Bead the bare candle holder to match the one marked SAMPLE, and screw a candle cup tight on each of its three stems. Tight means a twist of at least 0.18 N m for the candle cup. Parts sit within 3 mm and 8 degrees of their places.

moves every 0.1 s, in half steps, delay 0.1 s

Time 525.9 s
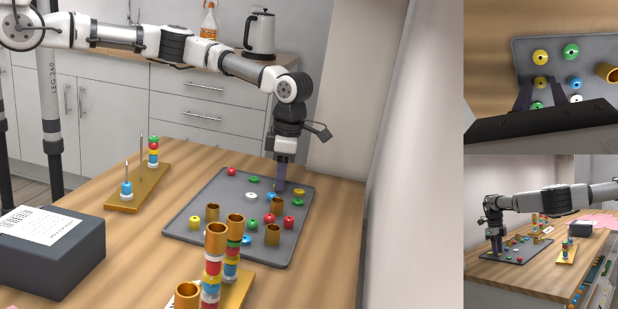C522 R537612469500600500485500401035e467543526

hold
hold
R500500500500500500486
hold
hold
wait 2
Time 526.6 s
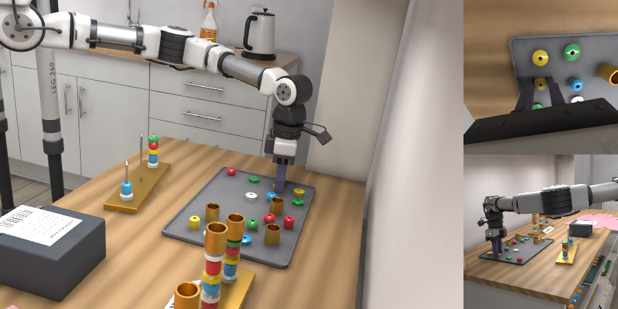C522 R537612469500600500485500401025e467544526

hold
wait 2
R500484500
R497466499
R489448497
R476438490
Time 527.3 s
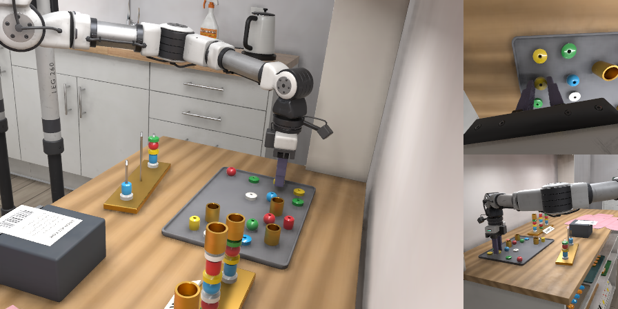C522 R536606469500600500485500401025e466540527

R448442481
R421454473
R406466467e484490536
R403472465
R402476463
